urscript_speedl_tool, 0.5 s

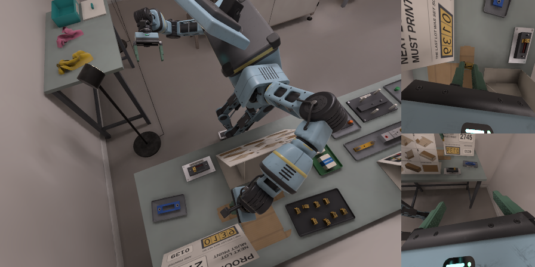R -307 667 768, 12 50 -86, -90 -31 -30, 110. L 67 801 69, -26 96 -6, -18 1 98, 18. Base. Camera 988, -7 89 45, 100 8 0

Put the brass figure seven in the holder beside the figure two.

speedl(in_tool([0.000, 0.000, 0.000, 0.00, 0.00, 0.00]), a=5) # right
rq_move(0) # right
speedl(in_tool([0.189, 0.123, 0.036, 0.03, -0.03, -0.12]), a=5) # left
rq_move(227) # left
set_base([0.000, 0.000, 0.000])
